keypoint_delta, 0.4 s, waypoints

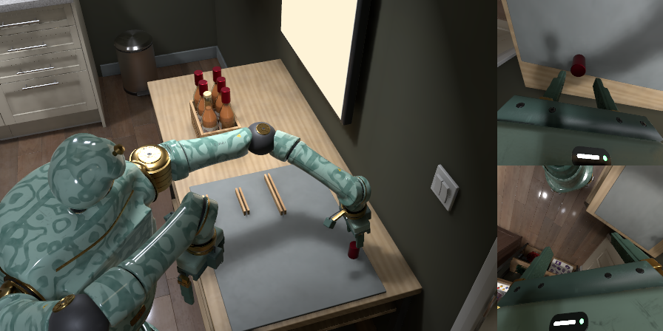R -109 980 666, 0 100 0, 48 0 88, 110. L 299 1244 987, 15 99 5, -29 0 96, 52. Base. Camera 2161, -1 69 72, 100 1 0

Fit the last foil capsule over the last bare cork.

R500500500 L502547496502501500503500500 B500500500
